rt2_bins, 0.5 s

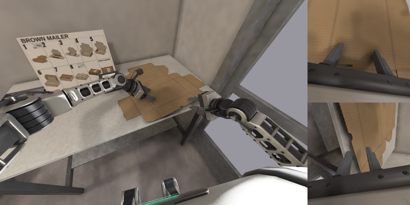R 408 -271 902, 76 24 -61, 58 19 79, 35. L 551 -91 868, 15 -74 -66, -98 -20 0, 70. Base. Head -12 48. Camera 116 -16 1282, 66 -14 -74, -21 -98 0

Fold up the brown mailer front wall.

0 127 126 118 136 101 128 181 128 128 128 128 128 128 93 128 128 128 128 128
